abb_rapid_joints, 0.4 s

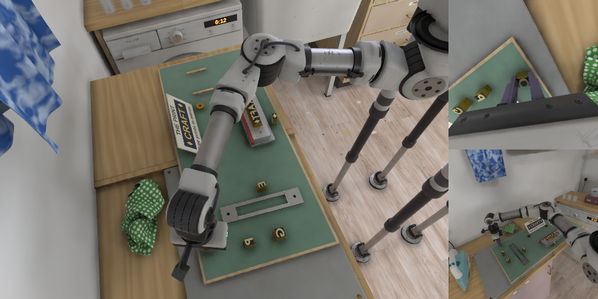R joints 22 98 -97 80 -81 85 -12, 808 178 908, 0 0 -100, 93 -36 0, 23. Torso joints 631. Base. Camera 760 387 1624, -7 -53 -84, -96 26 -8
MoveAbsJ [22.5,98.3,-96.9,80.5,-80.7,84.5,-11.7], vmax, fine, tool0;
g_MoveTo 22.7;
Set_torso [631.4];
Set_base [0.0,0.0,0.0];

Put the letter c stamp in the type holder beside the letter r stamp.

MoveAbsJ [22.5,100.9,-94.8,79.8,-78.4,87.3,-12.2], vmax, fine, tool0;
g_MoveTo 18.8;
